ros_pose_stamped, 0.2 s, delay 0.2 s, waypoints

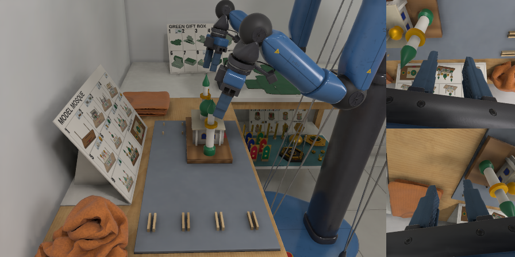R 434 -220 211, 23 13 -97, -50 87 0, 39. L 447 221 234, 28 -9 -95, 26 96 -1, 39. Base. Camera 556 904 574, -4 -86 -51, -100 4 2
right_pose: {position: {x: 0.4339, y: -0.2205, z: 0.2111}, orientation: {x: -0.255, y: 0.958, z: 0.036, w: 0.127}}
right_gripper: {position: 0.0389}
left_pose: {position: {x: 0.4466, y: 0.2215, z: 0.2339}, orientation: {x: 0.132, y: 0.980, z: -0.024, w: 0.149}}
left_gripper: {position: 0.0395}
base: {forward: 0.0000, left: 0.0000, turn_left: 0.000}

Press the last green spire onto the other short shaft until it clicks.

right_pose: {position: {x: 0.4344, y: -0.2206, z: 0.2110}, orientation: {x: -0.258, y: 0.956, z: 0.036, w: 0.132}}
left_pose: {position: {x: 0.4346, y: 0.2737, z: 0.2125}, orientation: {x: 0.128, y: 0.983, z: -0.017, w: 0.131}}
base: {forward: 0.0000, left: -0.0001, turn_left: -0.001}
